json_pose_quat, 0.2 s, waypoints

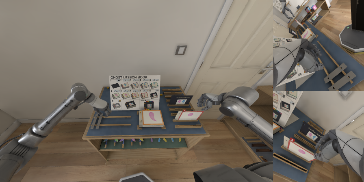R 424 -527 976, 0 0 -100, 98 -18 0, 18, tips 16 33 134, 25 68 135, 6 68 135, -12 69 131. L 550 136 914, 12 8 -99, 32 94 11, 29, tips 15 -28 134, 26 -73 135, 7 -73 135, -11 -43 71. Base. Head -12 41. Camera 136 -19 1465, 73 -15 -66, -20 -98 0
{"right": {"position": [0.424, -0.527, 0.976], "rotation": [0.002, -0.769, -0.640, 0.001], "gripper": 0.018, "thumb": [0.016, 0.033, 0.134], "index": [0.025, 0.068, 0.135], "middle": [0.006, 0.068, 0.135], "ring": [-0.012, 0.069, 0.131]}, "left": {"position": [0.550, 0.136, 0.914], "rotation": [0.051, 0.164, 0.984, 0.050], "gripper": 0.029, "thumb": [0.015, -0.028, 0.134], "index": [0.026, -0.073, 0.135], "middle": [0.007, -0.073, 0.135], "ring": [-0.011, -0.043, 0.071]}, "base": [0.000, 0.000, 0.000], "head": [-0.205, 0.724]}

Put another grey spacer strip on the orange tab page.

{"right": {"position": [0.424, -0.527, 0.977], "gripper": 0.017, "thumb": [0.016, 0.034, 0.134], "middle": [0.006, 0.068, 0.136]}, "left": {"position": [0.560, 0.164, 0.907], "rotation": [0.021, 0.119, 0.992, 0.021], "thumb": [0.015, -0.029, 0.134], "middle": [0.007, -0.072, 0.135]}, "base": [0.001, -0.001, 0.001]}
